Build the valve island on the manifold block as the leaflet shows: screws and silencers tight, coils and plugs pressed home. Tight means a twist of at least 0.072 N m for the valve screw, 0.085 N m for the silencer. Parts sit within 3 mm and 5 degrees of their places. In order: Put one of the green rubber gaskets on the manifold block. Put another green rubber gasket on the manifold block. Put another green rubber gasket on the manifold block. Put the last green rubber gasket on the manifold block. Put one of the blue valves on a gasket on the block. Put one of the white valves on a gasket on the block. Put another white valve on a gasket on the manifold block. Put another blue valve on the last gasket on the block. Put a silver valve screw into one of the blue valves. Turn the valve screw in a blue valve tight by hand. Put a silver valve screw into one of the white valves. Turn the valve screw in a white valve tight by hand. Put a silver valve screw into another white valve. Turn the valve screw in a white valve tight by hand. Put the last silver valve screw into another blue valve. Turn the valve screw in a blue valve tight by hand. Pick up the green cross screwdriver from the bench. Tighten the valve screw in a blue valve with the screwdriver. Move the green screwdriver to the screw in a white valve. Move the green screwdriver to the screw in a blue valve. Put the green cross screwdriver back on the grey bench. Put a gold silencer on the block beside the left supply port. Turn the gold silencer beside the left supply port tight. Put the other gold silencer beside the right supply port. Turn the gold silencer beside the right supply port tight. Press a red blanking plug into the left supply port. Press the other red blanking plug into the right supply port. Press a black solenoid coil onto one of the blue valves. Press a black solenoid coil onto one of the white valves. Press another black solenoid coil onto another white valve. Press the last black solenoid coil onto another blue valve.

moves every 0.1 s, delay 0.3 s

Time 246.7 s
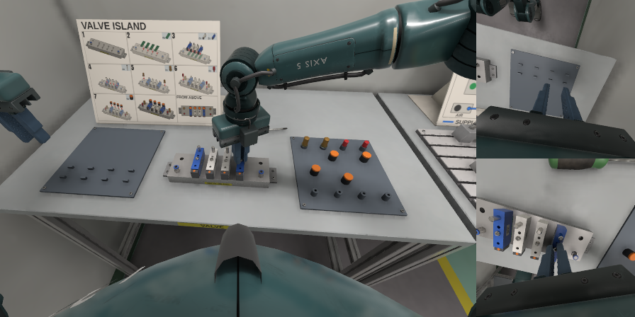C548 R504593333500600500594500533008e570516309 L399572327500600500400500507024e370532258 E500548

R501501500500554500500
R501501500500555499500
R501501500499555499500
R500501500499555500500
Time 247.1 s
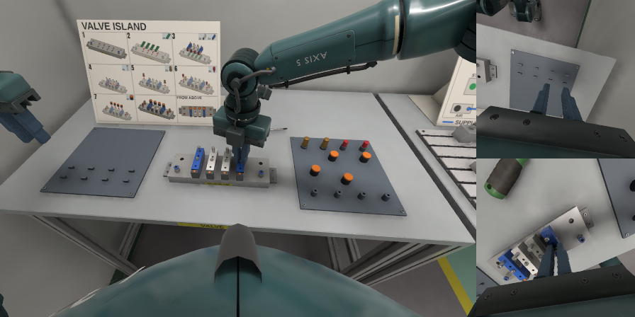C548 R504594334499600501588501453008e568511308 L399572327500600500400500507024e370532258 E500548

R500501500500554499500e489486494
R500501500500551499500
R500501501500532500500
R500501501500511500500
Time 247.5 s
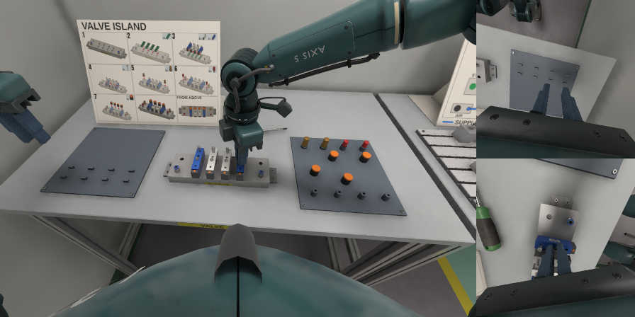C548 R504594333500600500525500403008e566507307 L399572327500600500400500507024e370532258 E500548

hold
hold
R500500500500500500500
hold
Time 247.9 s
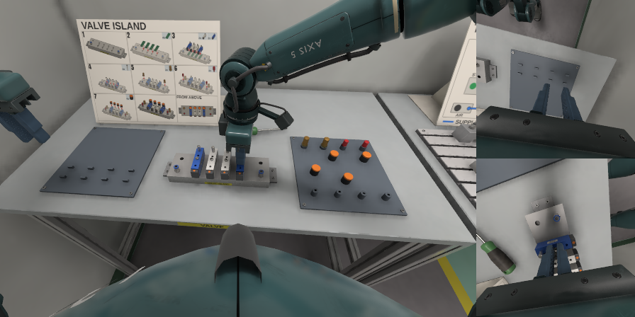C548 R504593333500600500486500401008e562502305 L399572327500600500400500507024e370532258 E500548

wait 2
R500501501500476500510
R500501501500453500507
R500501501500446500500
R500500500500445500500
R500499500500445501500
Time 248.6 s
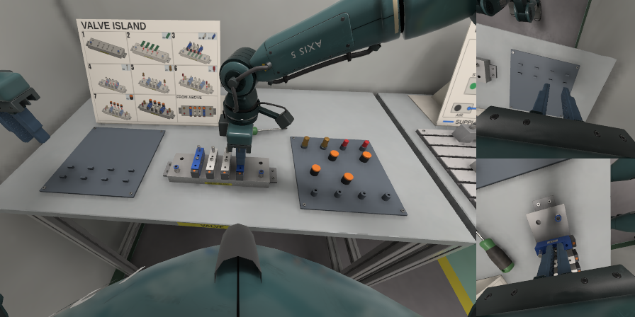C548 R504593333500600500500500400008e563503305 L399572327500600500400500507024e370532258 E500548

R500500500500445501500
R500500500500445500500
R499500500500446500500e503507502
R499500500500445500500
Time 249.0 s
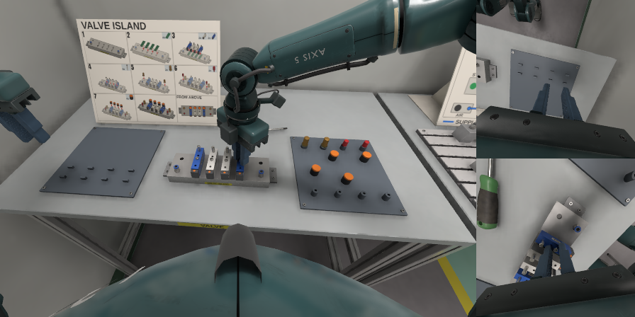C548 R504593333500600500573500432015e567509307 L399572327500600500400500507024e370532258 E500548

R500500500500445500500
R501501500500445501500
R500500500500446501500
R500500500500446500500
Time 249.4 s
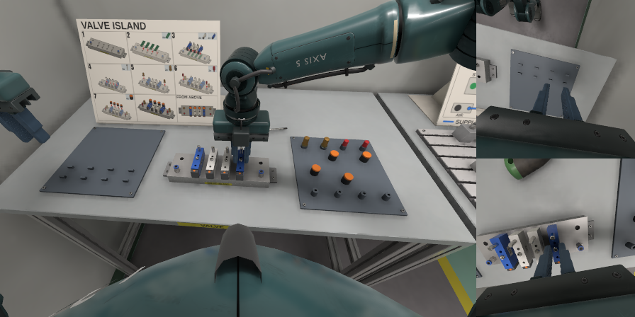C548 R504593333500600500600500508015e569513309 L399572326500600500400500507024e370532258 E500548

R500500500500445500500e502506501
R500500500500445501500
R500500500500445500500
R500500500500445500500
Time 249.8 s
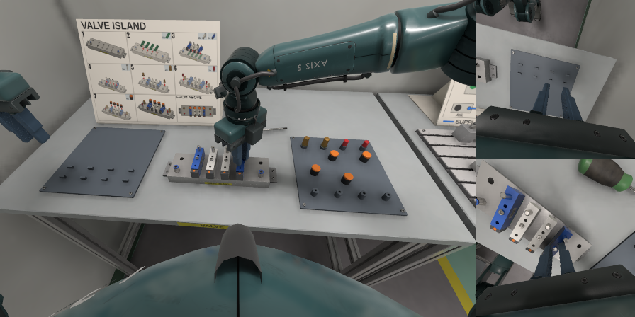C548 R504593333500600500561500579015e571518310 L399572326500600500400500507024e370532258 E500548

R500500500500446500500
R500500500500446501500e501504501
R500500499500446501500
R500500500500446500500
